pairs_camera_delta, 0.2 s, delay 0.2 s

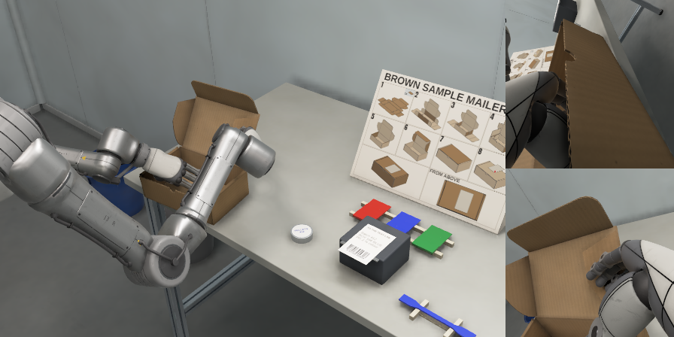R -74 -58 1671, -66 17 73, 58 -50 64, 85, tips 10 0 134, 25 102 135, 6 102 136, -11 98 132. L -182 48 1765, 41 40 82, -85 -15 50, 54, tips 13 -16 134, 25 -86 136, 6 -86 135, -11 -86 131. Base. Camera 1846, -8 -82 -57

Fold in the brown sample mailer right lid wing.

R: position x=-3 y=+35 z=-63 rotation rx=+0.0 ry=-0.1 rz=+0.1 thumb thumb_x=+0 thumb_y=+1 thumb_z=+0 index index_x=+0 index_y=+0 index_z=+1 middle middle_x=+0 middle_y=+0 middle_z=+0 ring ring_x=-1 ring_y=+6 ring_z=-1 | L: position x=-2 y=+8 z=+7 rotation rx=-0.3 ry=-0.5 rz=+0.6 grip=-1 thumb thumb_x=+0 thumb_y=-1 thumb_z=-1 index index_x=+2 index_y=+2 index_z=+0 middle middle_x=+0 middle_y=+0 middle_z=+0 ring ring_x=+0 ring_y=+0 ring_z=+0 | base forward=+0 left=+0 turn_left=+0.0
